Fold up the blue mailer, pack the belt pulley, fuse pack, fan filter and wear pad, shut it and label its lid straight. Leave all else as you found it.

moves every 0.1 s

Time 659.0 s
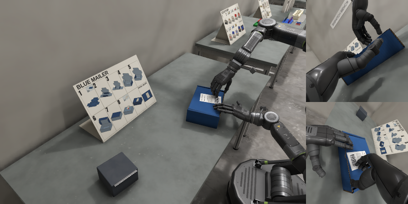C537 R595670497501600507412504453046t515518625i521582626m504577625r488576621l473579610e665601564 L593686467434568531561573470062t616458549i523383619m506380623r488384617l469388597e660680369

Ri500493500 Li496508504m500510502r499504502
Ri500492499 Li495507504m498510502r497504504
Ri500491499 Li495507503m497510502r496507505
R502501501500499498500i500491499 Lr496508505
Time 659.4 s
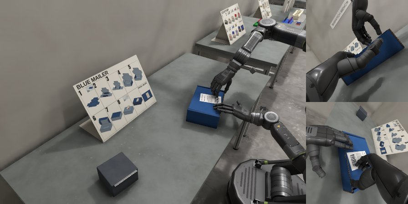C537 R595670498501600507412504453045t515518625i521578625m504577625r488576621l473579610e665601564 L593686467434568531561573469062t616458549i521383619m503380622r486384619l469388597e660680369

R503493501499497500500i500492499 Li497506503r497507504
R502489500496494502500 Li499502501m500509504r499507504
R500490499494492504500i500502500 Li502498499m502508504r501506502
R499495499493491505500i500504501 Li504496498m504508504r503505501
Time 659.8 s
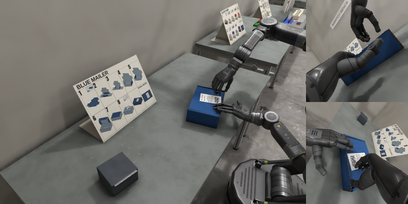C537 R596667498498600503415500447041t515518625i521571625m504577625r488576621l473579610e668601567 L594686468434568531561573469062t616458549i521382619m502380623r485384620l469388597e660680369

R498497499493491506500i500505501 Li505497498m505508504r504500499
R497497498492491505500 Li505499499m505510504r504500498
R497498498492491505500 Li501502501m504511504
R496498499492491505500 Li498500500m501514504r501503500
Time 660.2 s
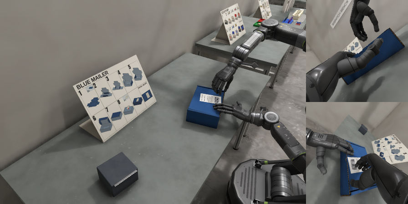C537 R596666496491599492423488437044t515518625i521576626m504577625r488576621l473579610e672604569 L593686467434568531561573470064t616458549i526381618m507378623r489382617l469388597e660680369

R496498499492491505500 Li494498499m499514504r498506502
R496498499492491505500 Li492497498m497514504r496507504
R496498499492491506500 Li492498498m496515503r494509505
R496499499492491506500 Li499502501m496516504r494510506
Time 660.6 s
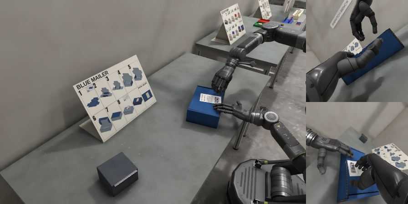C537 R594665495485597480433475430044t515518625i521576626m504577625r488576621l473579610e675609571 L593686467434568531561573470065t616458549i518379616m504379622r486384618l469388597e660680369

R496499499492491506500 Li503504502m497516504r495511506
R497499499493491506500 Li505503503m499516505r498511505
R497499499493491506500 Lm501515505r501511504
R496500499492491505500 Li503501501m504514505r504509502
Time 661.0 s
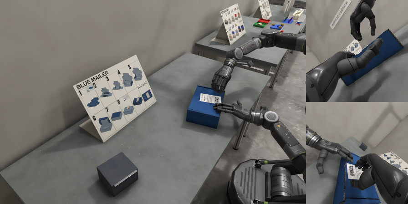C537 R593664495480593468445462426044t515518625i521576626m504577625r488576621l473579610e678619571 L593686468434568531561573469062t616458549i521382618m502381623r484385620l469388597e660680369

R496501499492491505500 Li501501501m505514506r506505501
R496502499492491506500 Li501501501m506513505r507503499
R497502499493491506500 Lm505512505r506503499
R497502500493491505500 Lm503513504r503503499
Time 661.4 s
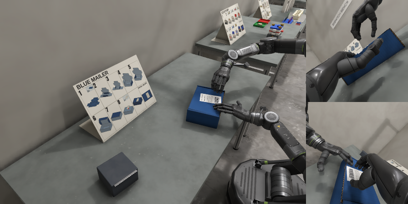C537 R592664494478587455458450424044t515518625i521576626m504577625r488576621l473579610e679629568 L593686467433568531561573470063t616458549i523382619m507380624r490385618l469388597e660680369

R496502500493491505500 Li499499499m500512503r499503501
R496502501493492505500 Li498497498m497510502r494503503
R497502500494494504500e497510494 Li497495497m495509502r491505504
R498502500e498504497 Li497492495m495510502r490508505
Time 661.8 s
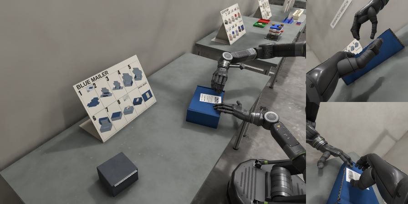C537 R591664494477581445470441425044t515518625i521576626m504577625r488576621l473579610e678636565 L593686467434568531561573470064t616458549i522381618m504379622r487383618l469388597e660680369

R499504499 Li499492495m496512503r491509505
R499505499 Li501501501m499513504r495510506
R498505499 Li502506504m502514504r500511505
R498503500 Li502508505m505514505r506512504
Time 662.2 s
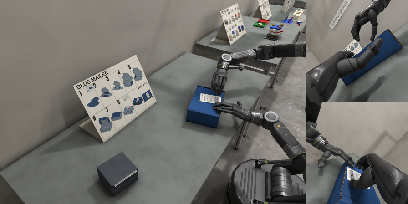C537 R591666494478580444471440426044t515518625i521576626m504577625r488576621l473579610e678637564 L594686468434568531561573469065t616458549i521378616m501379622r481383620l468388597e660680369

R498503500 Lm506515506r509504501
Lm507514506r512501498
Li500502501r511499497
R499501499500499500500t500499500 Li499503501m502514505r508498496
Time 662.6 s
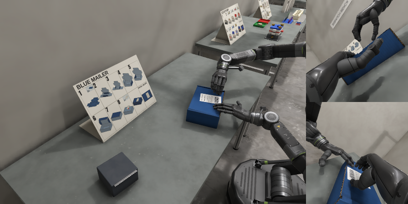C537 R591667493478580444471440425043t515518624i521576626m504577625r488576621l473579610e678637564 L593686467434568531561573470064t616458549i523381618m507379623r493383617l469388597e660680369

Li499505503m499515505r499501499
Rt500498500 Li498506503m496516504r491503501
R499501500 Li498508504m494516504r492502502
Li498508504m494515504r489504504
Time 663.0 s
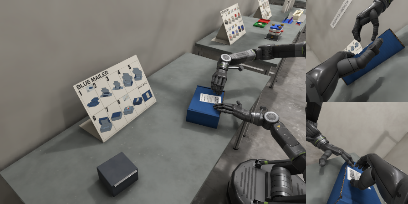C537 R591667493478580444471440425042t515519624i521576626m504577625r488576621l473579610e678637564 L593686467434568531561573470063t616458549i521382619m504380623r488384617l469388597e660680369

Rt500497500 Li500509504m495516503r491508505
R499502500 Li502508504r493508505
R499503500t500496500 Li504507504m499514504r498508505
R499504499 Li506506503m502512504r504507504
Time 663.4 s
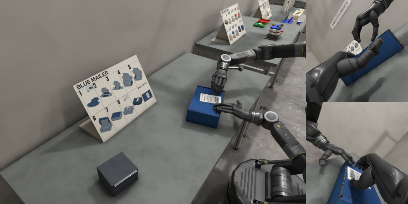C537 R591667494478580444471440425041t515520624i521576626m504577625r488576621l473579610e678637564 L593686468434568531561573469061t616458549i520384620m501382623r481385620l468388597e660680369

R498505498 Li508505502m504511504r509507502
R498505497t500494501 Li508503502m505509504r512500498
R498505496 Li507499499m504508503r512494494
R498505495t499493501 Li505495497m501506503r510493493
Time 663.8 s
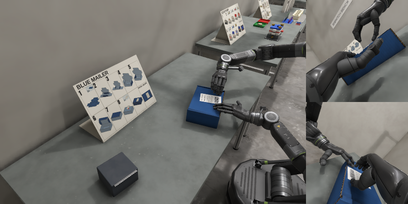C537 R591667493478580445471440425042t515520624i521576626m504577625r488576621l473579610e678637564 L593686467434568531561573470063t616458549i527382619m507380623r492383618l469388597e660680369

R498506495 Li499497498m498508503r502495495
R498506495t499493501 Li493500500m495510504r495501501
R498506495t500492501 Li488505502m493514504r493504503
R497506494 Li488509504m493517505r494504504
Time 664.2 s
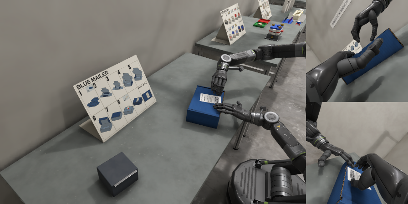C537 R591667492478580445471440425042t515519624i521576626m504577625r488576621l473579610e677637563 L594687467434569531562573470065t616458549i522379617m503377622r490381616l469388597e660680369

R497506494t500491501 Li489508503m496519505r495506504
R498506494 Li495508504m499520505r495508505
R498506493 Li503508504m503520505r495510505
Rt499491501 Li511508505m506519505r497510505
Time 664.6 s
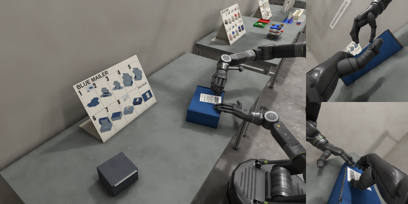C537 R591667492478580445471441425043t515519624i521576626m504577625r488576621l473579610e677637563 L594686468434568531561573469061t616458549i515383619m501381623r485384619l469388597e660680369

R498507494 Li511507504m508517505r499510504
Li511507504m508515505r501508502
Rt499492501 Li511505502m506513504r502503500
Li510502501m504511504r502499498
